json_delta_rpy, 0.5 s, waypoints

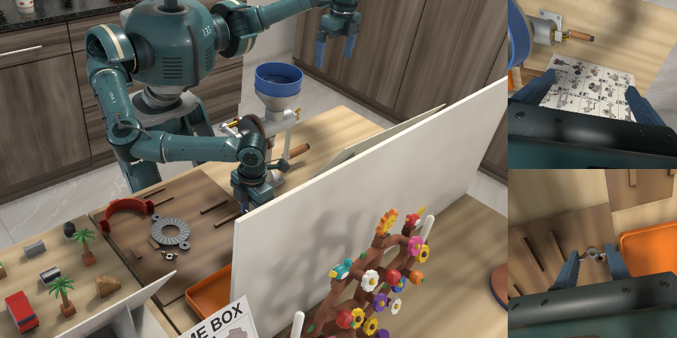R 577 -120 872, 0 7 -100, 100 0 0, 41. L 440 265 1150, 0 0 -100, 0 100 0, 110. Base. Camera 1192 -697 1682, -58 54 -62, 64 77 7

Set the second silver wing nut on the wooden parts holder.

{"right": {"position": {"x": 3.2, "y": -0.1, "z": -65.9}, "rotation": {"roll": -3.9, "pitch": 0.5, "yaw": 0.0}, "grip": 0.32}, "left": {"position": {"x": 0.1, "y": -0.6, "z": 0.0}}, "base": {"forward": -0.1, "left": 0.0, "turn_left": 0.0}}
